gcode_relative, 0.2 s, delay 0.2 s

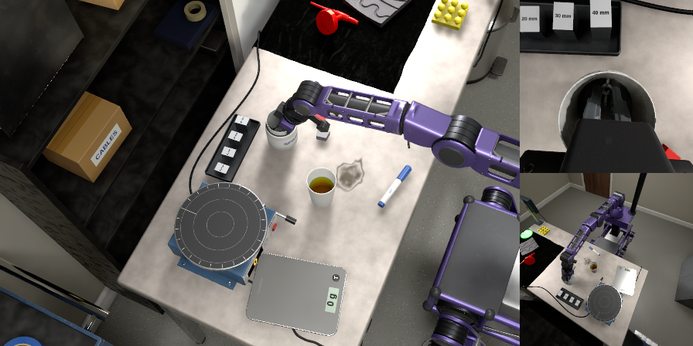R 835 -14 28, 43 0 -90, -2 -100 -1, 11. Camera 370 716 1461, 28 -37 -89, -90 -43 -10

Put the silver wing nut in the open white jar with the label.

G91 G1 X0.0 Y0.0 Z0.0 A0.0 B0.0 C0.0 S26.5
